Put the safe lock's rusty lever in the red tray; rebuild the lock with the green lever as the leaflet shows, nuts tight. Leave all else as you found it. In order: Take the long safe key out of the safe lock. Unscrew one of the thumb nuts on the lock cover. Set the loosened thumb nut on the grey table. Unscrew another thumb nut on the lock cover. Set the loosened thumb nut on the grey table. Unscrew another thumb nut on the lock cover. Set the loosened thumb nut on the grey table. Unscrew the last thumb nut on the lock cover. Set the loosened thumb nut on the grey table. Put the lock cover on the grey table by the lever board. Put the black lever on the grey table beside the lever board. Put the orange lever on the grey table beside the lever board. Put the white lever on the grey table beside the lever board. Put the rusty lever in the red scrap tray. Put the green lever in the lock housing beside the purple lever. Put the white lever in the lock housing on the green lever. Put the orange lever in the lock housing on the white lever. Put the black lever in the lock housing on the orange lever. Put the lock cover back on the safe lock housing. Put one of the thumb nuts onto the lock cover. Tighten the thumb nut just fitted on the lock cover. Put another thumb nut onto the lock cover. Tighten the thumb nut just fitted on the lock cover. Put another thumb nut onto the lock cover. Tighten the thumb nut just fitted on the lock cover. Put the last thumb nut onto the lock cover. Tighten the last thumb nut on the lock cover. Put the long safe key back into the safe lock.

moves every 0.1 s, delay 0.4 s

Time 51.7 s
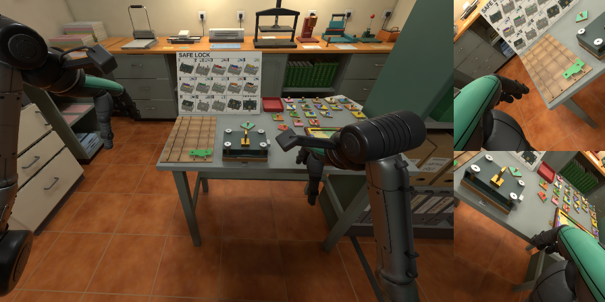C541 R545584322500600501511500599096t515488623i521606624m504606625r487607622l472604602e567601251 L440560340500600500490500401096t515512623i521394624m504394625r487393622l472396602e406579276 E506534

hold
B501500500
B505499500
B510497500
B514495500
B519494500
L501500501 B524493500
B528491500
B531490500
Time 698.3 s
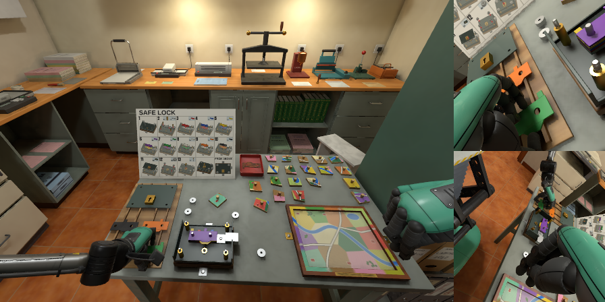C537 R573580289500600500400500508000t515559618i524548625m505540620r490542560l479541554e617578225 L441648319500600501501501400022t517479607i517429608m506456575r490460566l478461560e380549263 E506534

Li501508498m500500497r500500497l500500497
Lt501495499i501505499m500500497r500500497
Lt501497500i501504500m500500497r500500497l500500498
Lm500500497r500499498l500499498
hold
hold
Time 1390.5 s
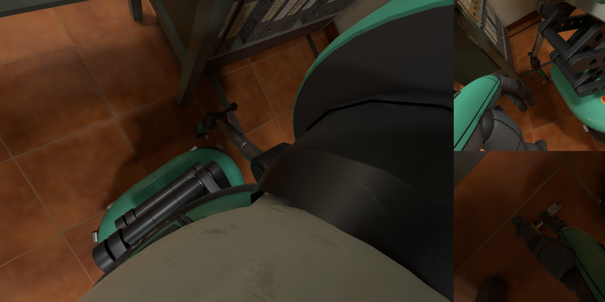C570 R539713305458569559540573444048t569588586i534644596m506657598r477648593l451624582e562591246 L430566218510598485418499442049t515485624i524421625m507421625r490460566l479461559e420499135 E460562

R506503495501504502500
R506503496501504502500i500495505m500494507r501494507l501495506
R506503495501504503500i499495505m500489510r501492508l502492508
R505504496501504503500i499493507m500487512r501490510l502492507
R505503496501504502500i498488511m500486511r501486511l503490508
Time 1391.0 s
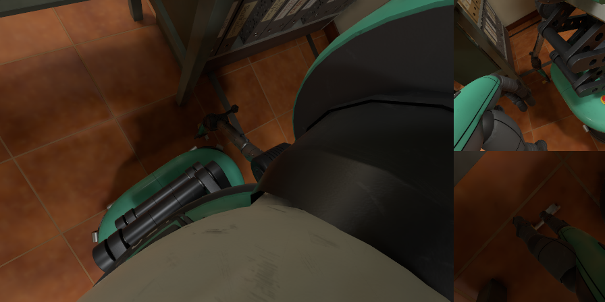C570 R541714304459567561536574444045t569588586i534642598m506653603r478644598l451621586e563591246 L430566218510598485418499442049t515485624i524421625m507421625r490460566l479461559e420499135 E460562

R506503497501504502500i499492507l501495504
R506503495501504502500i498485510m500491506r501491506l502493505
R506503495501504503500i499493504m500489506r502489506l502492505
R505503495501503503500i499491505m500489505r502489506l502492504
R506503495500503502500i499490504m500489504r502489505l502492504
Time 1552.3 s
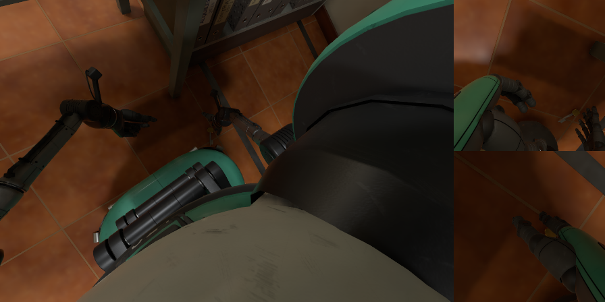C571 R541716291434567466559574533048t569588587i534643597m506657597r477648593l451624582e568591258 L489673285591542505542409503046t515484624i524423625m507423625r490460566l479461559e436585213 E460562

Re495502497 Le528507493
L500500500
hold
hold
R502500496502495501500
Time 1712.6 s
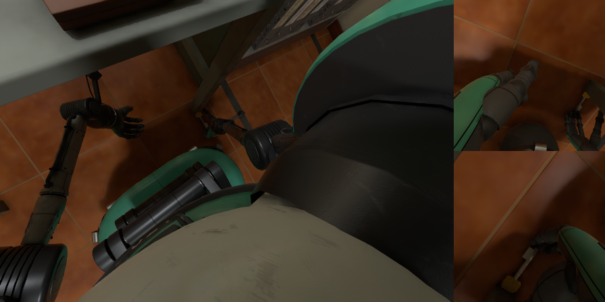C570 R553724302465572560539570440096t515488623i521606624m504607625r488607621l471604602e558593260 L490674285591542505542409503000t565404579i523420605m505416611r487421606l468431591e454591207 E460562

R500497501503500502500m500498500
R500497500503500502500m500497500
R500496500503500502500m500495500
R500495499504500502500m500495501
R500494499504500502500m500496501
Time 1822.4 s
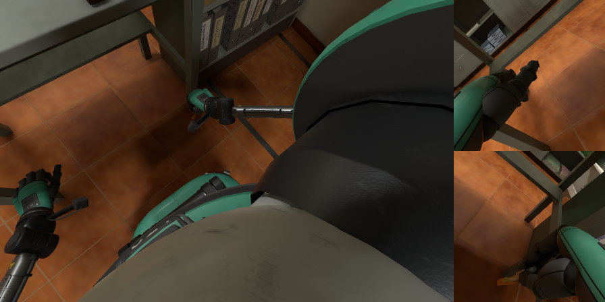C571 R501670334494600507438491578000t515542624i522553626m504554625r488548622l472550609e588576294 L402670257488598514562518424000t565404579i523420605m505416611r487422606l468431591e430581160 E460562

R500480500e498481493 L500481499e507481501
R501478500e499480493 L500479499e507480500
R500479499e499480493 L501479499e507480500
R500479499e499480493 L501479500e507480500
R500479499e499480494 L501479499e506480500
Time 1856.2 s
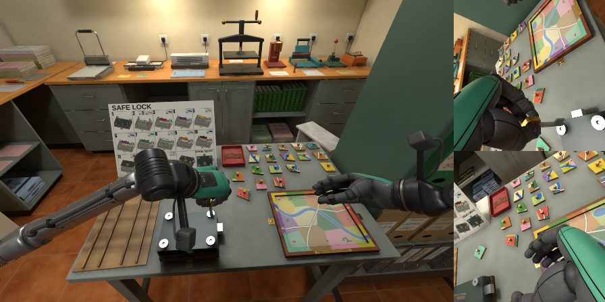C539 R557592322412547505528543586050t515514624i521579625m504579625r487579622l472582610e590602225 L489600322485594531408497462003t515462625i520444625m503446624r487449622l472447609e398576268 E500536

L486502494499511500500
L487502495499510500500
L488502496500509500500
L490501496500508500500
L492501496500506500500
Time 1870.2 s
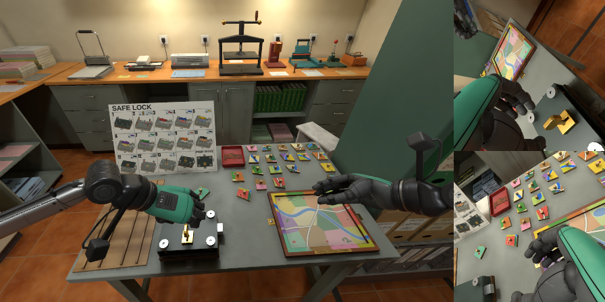C539 R557592322412547505528543586050t515514624i521579625m504579625r487579622l472582610e589602225 L472607315495595532400493505040t515481624i521426625m504426625r487425622l472423610e383565254 E500536

L470486487t500502500i500498500m500498500r500498500
L468485486
L468485486t500502500i500499500m500498500r500498500l500498500
L468484487t500501500
L468484487t500501500i500499500m500499500
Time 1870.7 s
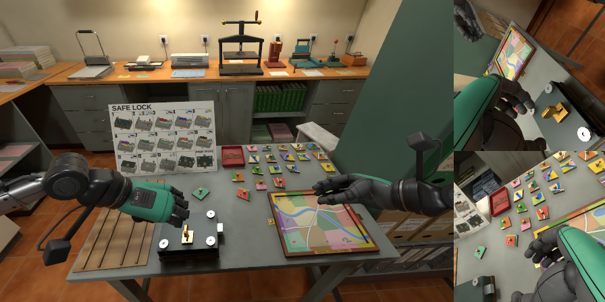C539 R557592322412547505528543586050t515514624i521579625m504579625r487579622l472582610e589602225 L461600310495595532400493505044t515482624i521424625m504424625r487424622l472421610e375552244 E500536

L470485487i500499500r500499500
L472487488500500500500t500501500i500498500m500499500l500499500e506466469
L475488490i500499500
L478490491t500501500i500499500r500499500
L482492492
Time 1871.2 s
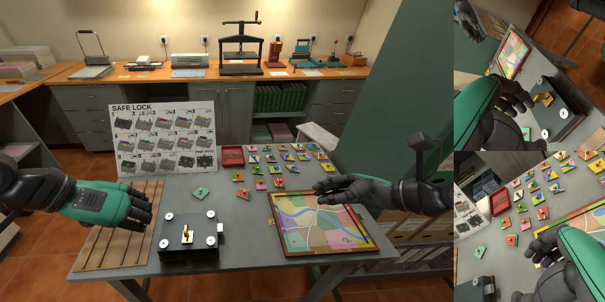C539 R557592322412547505528543586050t515514624i521579625m504579625r487579622l472582610e589602225 L444592303495595532400493505047t515484624i521422625m504422625r487422622l472420610e373525227 E500536

L486493493
L490495495
L493498497
L496499499
hold
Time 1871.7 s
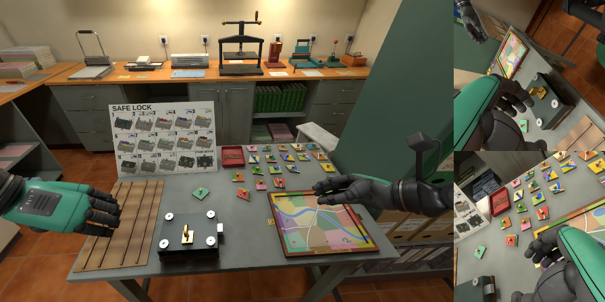C539 R557592322412547505528543586050t515514624i521579625m504579625r487579622l472582610e589602225 L433587298496594533400494505049t515485624i521421625m504421625r487421621l472419610e377516215 E500536

hold
hold
hold
hold
hold
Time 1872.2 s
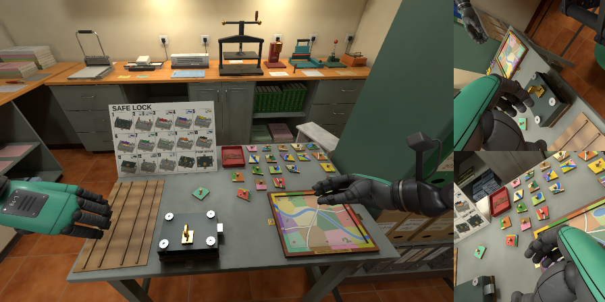C539 R557592322412547505528543586050t515514624i521579625m504579625r487579622l472582610e589602225 L431586297496594532400494505049t515485624i521421625m504421625r487421621l472419610e377515213 E500536

hold
hold
hold
hold
hold
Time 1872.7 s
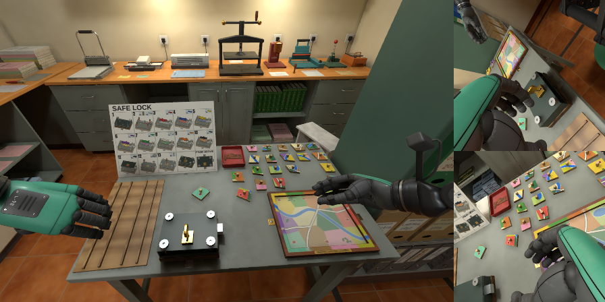C539 R557592322412547505528543586050t515514624i521579625m504579625r487579622l472582610e589602225 L431586297496595532400493505049t515485624i521421625m504421625r487421621l472419610e377515213 E500536

done
